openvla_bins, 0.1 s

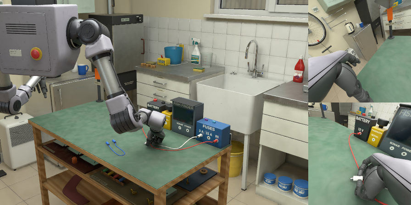R -28 219 1687, -38 85 37, 39 -22 89, 1, tips 15 33 108, 22 54 109, 5 43 72, -11 41 64, -27 38 58. L -647 -55 1917, 15 91 38, 34 32 -89, 96, tips 15 12 123, 26 -105 124, 5 -106 125, -16 -106 122, -40 -102 103. Base. Camera 741, 0 -95 -32

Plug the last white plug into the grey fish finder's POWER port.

128 128 128 128 128 128 1 128 128 128 128 128 128 128 128 127 128 128 127 128 128 128 128 128 128 128 128 128 255 128 128 128 128 128 128 128 128 128 128 128 128 128 128 128 128 128 128
